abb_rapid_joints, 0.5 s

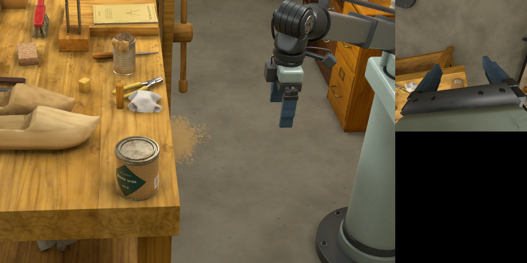R joints -48 113 241 296 0 -113 48, 684 713 289, 0 0 -100, 0 100 0, 94. Camera 1031 1923 1074, -11 -82 -57, -99 10 5
MoveAbsJ [-48.3,113.1,240.7,296.3,0.0,-113.1,48.3], vmax, fine, tool0;
g_MoveTo 94.0;

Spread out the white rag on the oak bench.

MoveAbsJ [-44.9,112.6,231.5,286.3,-0.1,-112.5,55.0], vmax, fine, tool0;
g_MoveTo 54.0;
